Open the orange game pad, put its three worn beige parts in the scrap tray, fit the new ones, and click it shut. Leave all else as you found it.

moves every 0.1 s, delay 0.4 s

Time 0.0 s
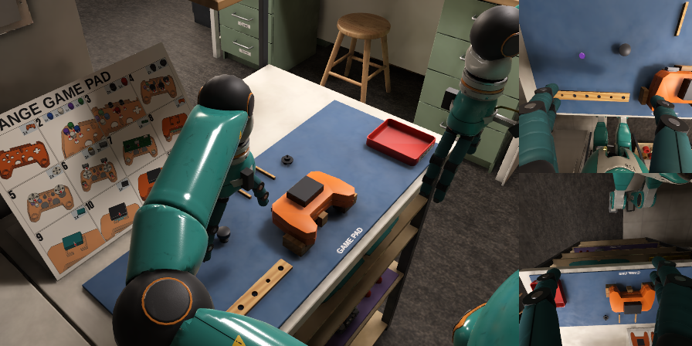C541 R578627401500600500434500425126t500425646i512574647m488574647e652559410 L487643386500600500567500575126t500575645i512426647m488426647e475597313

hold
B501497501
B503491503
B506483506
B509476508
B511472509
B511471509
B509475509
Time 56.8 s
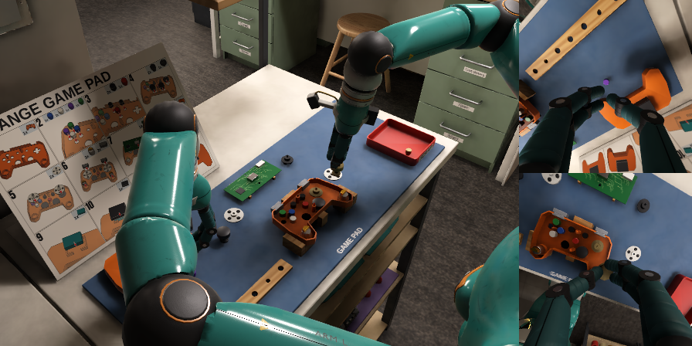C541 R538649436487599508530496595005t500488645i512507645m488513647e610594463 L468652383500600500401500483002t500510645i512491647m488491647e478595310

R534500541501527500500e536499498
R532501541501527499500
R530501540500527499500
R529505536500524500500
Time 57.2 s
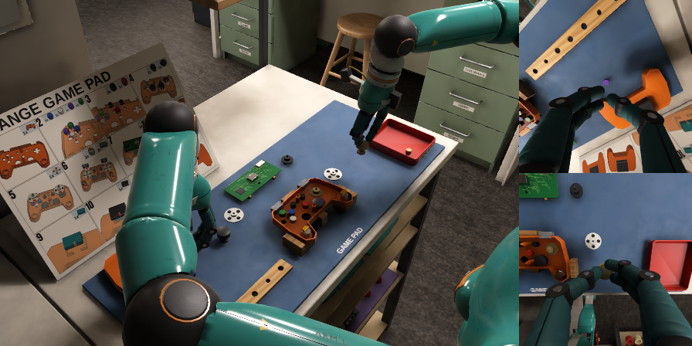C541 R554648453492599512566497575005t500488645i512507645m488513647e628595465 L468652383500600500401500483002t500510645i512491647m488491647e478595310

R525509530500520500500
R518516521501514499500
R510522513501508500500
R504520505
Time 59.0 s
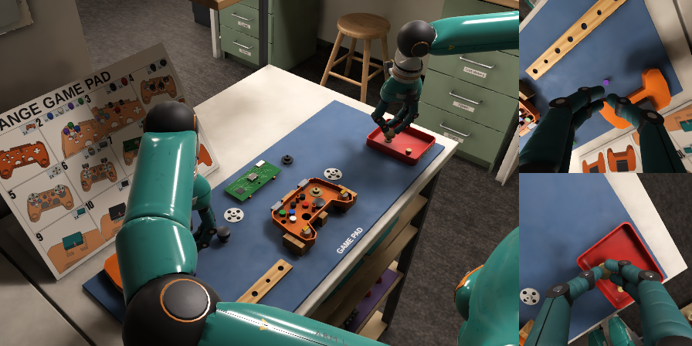C541 R575662478500599515597496526005t500488645i512507645m488513647e649599464 L468652383500600500401500483002t500510645i512491647m488491647e478595310

hold
Ri500501500m500497499
Rt500500499i500504501m500499500
Rt500497500i500507501m500501500
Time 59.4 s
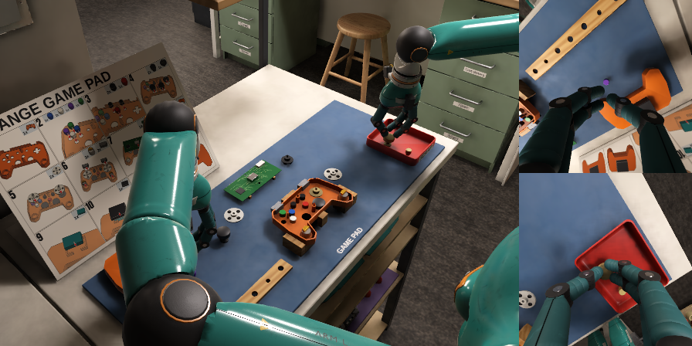C541 R575664478500599515597496526005t500488645i512507645m488513647e649600464 L468652383500600500401500483002t500510645i512491647m488491647e478595310

Ri500507501
Rt500497501
Rt500498500
R500496500
R500488500
R497481497500503500500
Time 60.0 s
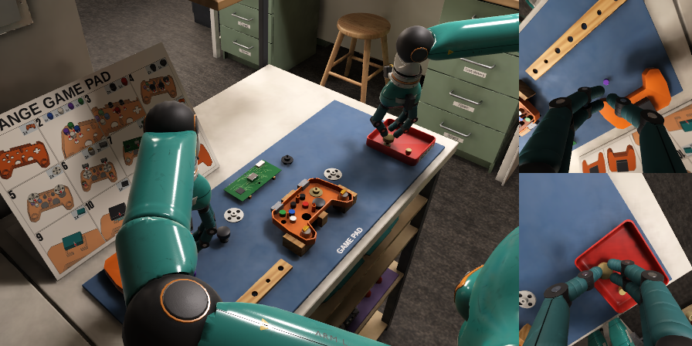C541 R575664478500599515597496526009t500486645i512512646m488514647e649600464 L468652383500600500401500483002t500510645i512491647m488491647e478595310

R493476493499509500500
R486480486498517499500e482492502
R477488478498525500500e470491503
R469495471498533500500
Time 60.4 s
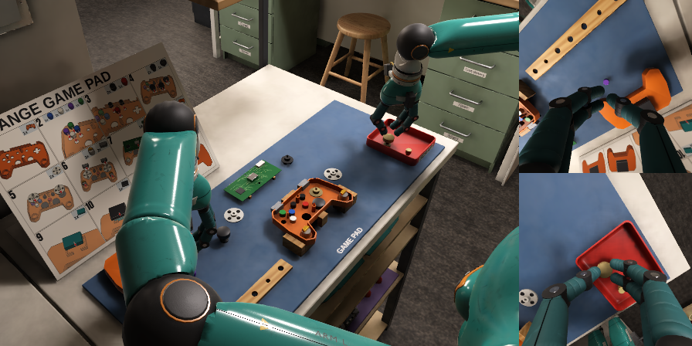C541 R575662478500599515597496526013t500484645i512514647m488514647e649599464 L468652383500600500401500483002t500510645i512491647m488491647e478595310

R464498466497539501500
R463500464497541502500
R464500465498542502500
R462500464498543503500e461495495
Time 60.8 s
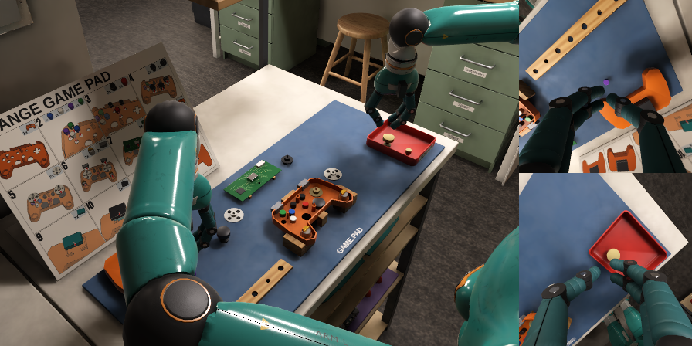C541 R570654474502599513600497507013t500484645i512514647m488514647e642596465 L468652383500600500401500483002t500510645i512491647m488491647e478595310

R461500464498543504500e460494492
R462500464498542503500e462494490
R465499465499541503500
R469499468500537503500
